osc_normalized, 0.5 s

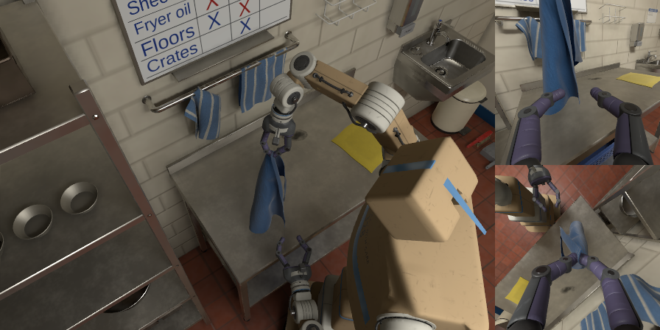R 388 -226 1377, 10 14 -99, 99 -4 10, 0, tips 0 -5 146, 0 5 147. L 296 -87 1079, 32 -95 0, -95 -32 -6, 40, tips 0 29 146, 0 -28 147. Camera 298 440 2299, 14 -55 -83, -98 -20 -3

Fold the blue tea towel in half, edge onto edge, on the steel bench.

[0.002, 0.003, -0.001, 0.000, 0.000, 0.000, 0.99, 0.000, 0.000, 0.000, 0.000, 0.000, 0.000, -0.020, -0.013, -0.015, -0.017, 0.054, 0.028, 0.36, 0.000, 0.000, 0.000, 0.000, 0.000, 0.000]
